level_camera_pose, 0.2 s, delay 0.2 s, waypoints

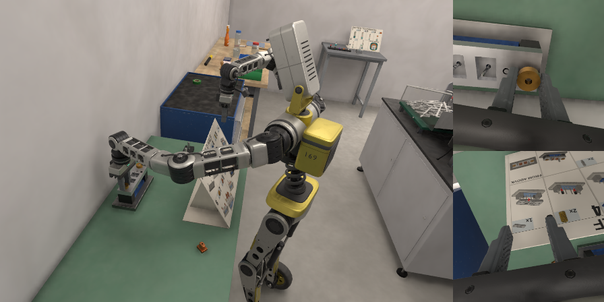R 49 608 1201, 0 100 0, -14 0 -99, 44. L -334 805 918, 0 100 0, -27 0 -96, 28. Base. Camera 910, 5 55 83, 100 -9 0
R512652550500600500486500401044 L417701480500600500473500404028 B500500500

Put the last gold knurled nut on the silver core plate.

R512652550500600500485500401044 L417702479500600500474500404038
